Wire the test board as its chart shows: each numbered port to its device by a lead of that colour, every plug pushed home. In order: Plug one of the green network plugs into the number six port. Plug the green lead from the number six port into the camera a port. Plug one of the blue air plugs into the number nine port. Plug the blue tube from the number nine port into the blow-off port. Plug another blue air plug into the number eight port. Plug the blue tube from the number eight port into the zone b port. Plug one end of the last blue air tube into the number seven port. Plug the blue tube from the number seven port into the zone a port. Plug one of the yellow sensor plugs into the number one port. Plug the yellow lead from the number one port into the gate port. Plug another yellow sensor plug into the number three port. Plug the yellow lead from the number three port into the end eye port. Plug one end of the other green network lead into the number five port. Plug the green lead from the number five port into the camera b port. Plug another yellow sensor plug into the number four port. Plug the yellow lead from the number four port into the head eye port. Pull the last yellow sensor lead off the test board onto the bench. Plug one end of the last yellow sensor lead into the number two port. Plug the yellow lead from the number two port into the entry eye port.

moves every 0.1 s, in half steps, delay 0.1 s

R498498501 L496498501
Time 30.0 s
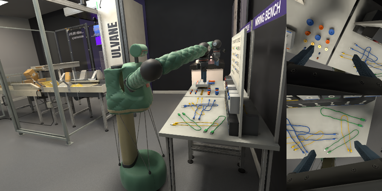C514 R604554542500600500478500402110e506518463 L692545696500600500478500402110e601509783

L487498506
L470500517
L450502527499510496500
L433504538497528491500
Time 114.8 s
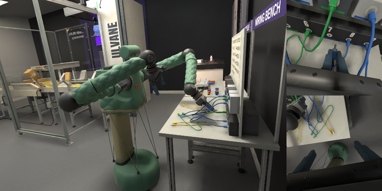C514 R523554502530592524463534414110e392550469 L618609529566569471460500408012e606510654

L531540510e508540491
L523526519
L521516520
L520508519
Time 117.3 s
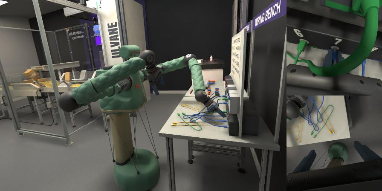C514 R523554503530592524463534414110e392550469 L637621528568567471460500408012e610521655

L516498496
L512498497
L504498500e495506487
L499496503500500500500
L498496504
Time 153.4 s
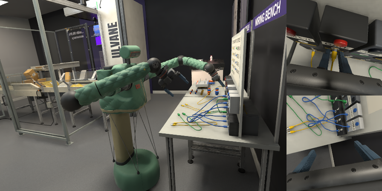C514 R549556494563577509574443466110e395550468 L682589629554581476460500408024e610525760

R442500543533510534500
R445496541530508531500
R448494539526506529500
R453492534520504527500
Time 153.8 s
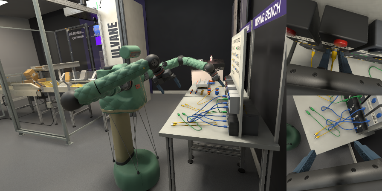C514 R538556501547585522581468451110e394550468 L682589629554581476460500408024e610525760

R458490531518502524500
R462488526515502522500
R468490521513502518500
R475490517510500513500
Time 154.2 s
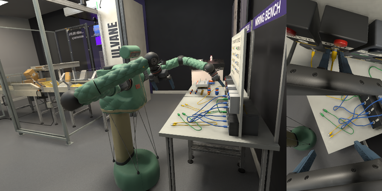C514 R529555507533589533583490445110e394550468 L682589629554581476460500408024e610525760

R480492514506500510500
R487492510504500507500
R492494507
R498496504
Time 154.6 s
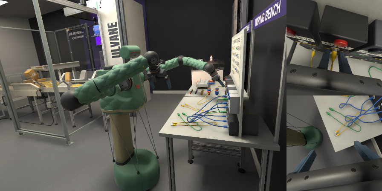C514 R525554509526589538583499445110e395549468 L682589629554581476460500408024e610525760

hold
hold
hold
R507500521500496500460 L487482510
R518506543500490500460 L472464519500502500500
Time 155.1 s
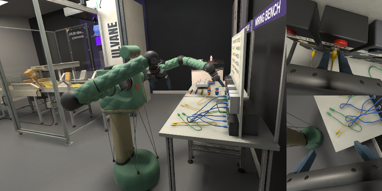C514 R525554510525589538583500445110e395549468 L681589629554581476460500408024e609525761

R531514570502484499460 L454448536501514502500
R539520588502478499460 L440438553502528503500e463490568
R545530603503474498463 L430436570503538505500e452500585
R549536610503472498500 L422438581503544505540e442508596
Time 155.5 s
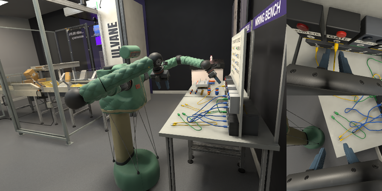C514 R532558524520589542590500456030e408545464 L671578637550582471449500414024e601523776

R549542610503470498500 L419446588504546507540e438520598
R548544608503470498500 L419452592506546506540e437528591
R548546608504472500500 L419456595506548506540e433532589
R547546607504472500500 L419462600506548506540e430534584
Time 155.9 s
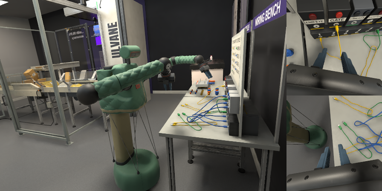C514 R541566544513587547596500474024e424541462 L657568652537584461427501432052e590527792

R548546604503472498500e634486501 L419462600506546506540e431536577
R548548604503472498500e637490506 L420466601506546503500e431540569
R546550605504472500500e644498514 L419468604506548503500e434542561
R546552605504472500500e648508521 L419470604506548503500e433542557
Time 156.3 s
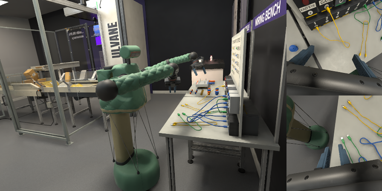C514 R552576566503586551600500494024e450538462 L641562673521587455409501459110e574535810

R547552602504472500500e649514530 L417472605508548502500
R545552599503472498500e644518537 L420474601508546502500
R545556599504470500500e642522543 L422476598508544502500
R544554597504472500500e637528550 L431482585507536500500
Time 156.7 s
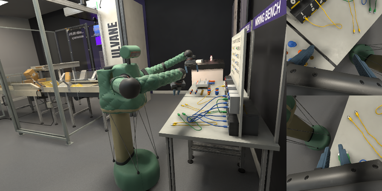C514 R562588588491585552599501515024e480540467 L625556695505589455400501492110e559545822

R544558597504472500500e639538561 L447486568505524501500
R543556595503472498500e630540566 L463490544
R544560597504472500500e627544572 L478494522
R542560593503472501500e622548580
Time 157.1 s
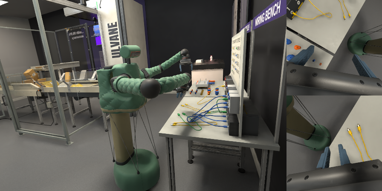C514 R572600608480583552594501535024e507546479 L614554709496591458400500509110e549552828

R540558586503476501500e608544579 Le507494496
R533554573502480499500e587540572
R524546553502488499500e560540553
R515530535e540524537
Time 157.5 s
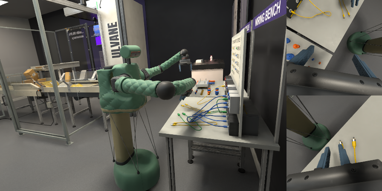C514 R581613626470582549586501552024e529555494 L613555710496591458400500509110e548553828

R506516515 L495494499
hold
R499494498
hold
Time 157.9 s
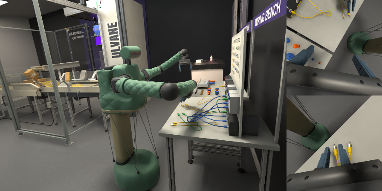C514 R583618631469582548585500553024e534557498 L613554710496591458400500509110e549553828

hold
hold
R496498498 L496496498
R497498495 L495496496
R497498495
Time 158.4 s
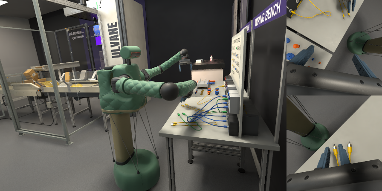C514 R583618631469582548585500553024e533557498 L613554710496591458400500509110e549553828

L495496496
L496496498
hold
R497504499
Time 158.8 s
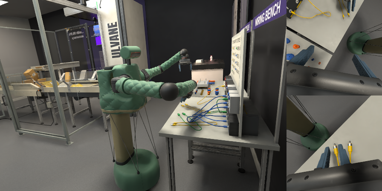C514 R583618631469582548585500553024e533557498 L613554710496591458400500509110e549553828

R497526499
R497542499
R497542499
R496532498e508518509
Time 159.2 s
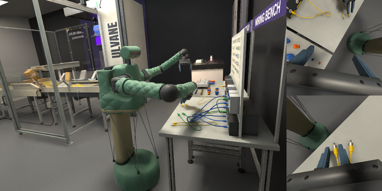C514 R583623631469582548585500553024e533561498 L613554710496591458400500509110e549553828

R496518498
R497508499
hold
hold
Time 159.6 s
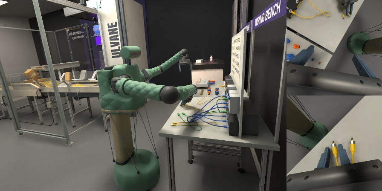C514 R583628631469582548585500553024e533563498 L613554710496591458400500509110e549553828

R499498498500500500476
hold
hold
hold
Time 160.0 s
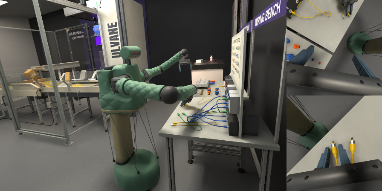C514 R583628631469582548585501553020e533563498 L613554710496591458400500509110e549553828

hold
hold
R506478494500502500500
R516462491500508500500
R530454488500524500500
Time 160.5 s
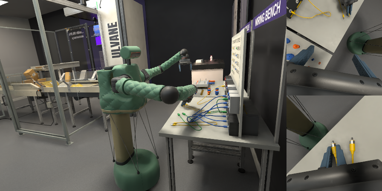C514 R583627630469582549585501553012e533562498 L613554710496591458400500509110e549553828

R539456484500540500500e487470485
R550456483500552500500e483464482 Le505496497
R556458482500556500500e485464486
R561458479502560499500e486460487 Le503488498
